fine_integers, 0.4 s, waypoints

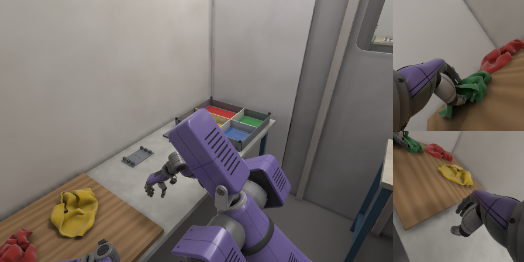R 494 -38 930, 2 1 -100, 91 42 2, 36, tips 15 21 125, 21 72 125, 4 72 125, -13 73 122. L 560 440 885, 41 49 -77, -50 -59 -64, 37, tips 15 -21 124, 21 -73 125, 4 -75 125, -13 -73 122. Base. Camera -118 514 1760, 48 -70 -52, -83 -56 -2
49396,-3830,93040,16777,26406,295,3591,1487,2131,12452,2078,7240,12497,389,7203,12550,-1268,7255,12174,56021,44000,88507,-23198,8464,-3002,3736,1538,-2140,12419,2086,-7293,12548,396,-7458,12519,-1255,-7323,12175,0,0,0

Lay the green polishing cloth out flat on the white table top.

49397,-3829,93041,16777,26405,296,3598,1478,2086,12430,2081,7234,12500,392,7209,12546,-1265,7185,12171,56024,43999,88511,-23198,8464,-3004,2777,1539,-2897,12342,2083,-6677,12483,393,-7103,12476,-1255,-6721,12175,0,-11,0
